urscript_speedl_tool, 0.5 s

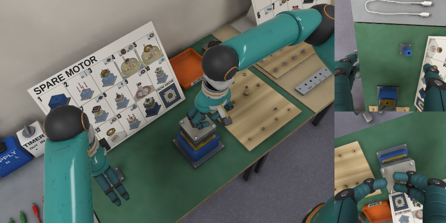R 47 624 386, -7 100 5, -93 -4 -37, 9, tips 0 -14 129, 12 13 130, -12 13 131. L -217 607 237, 0 100 0, -57 1 82, 126, tips 0 76 146, 12 -74 147, -12 -74 147. Base. Camera 778, -9 82 56, 99 11 0

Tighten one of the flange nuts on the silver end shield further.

speedl(in_tool([-0.041, 0.070, 0.006, 0.20, -0.03, 1.79]), a=5) # right
rq_move(236) # right
set_thumb([0.000, 0.000, 0.000]) # right
set_index([0.000, 0.000, 0.000]) # right
set_middle([0.000, 0.000, 0.000]) # right
speedl(in_tool([0.000, 0.000, 0.000, 0.00, 0.00, 0.00]), a=5) # left
rq_move(1) # left
set_thumb([0.000, 0.000, 0.000]) # left
set_index([0.000, 0.000, 0.000]) # left
set_middle([0.000, 0.000, 0.000]) # left
set_base([0.000, 0.000, 0.000])
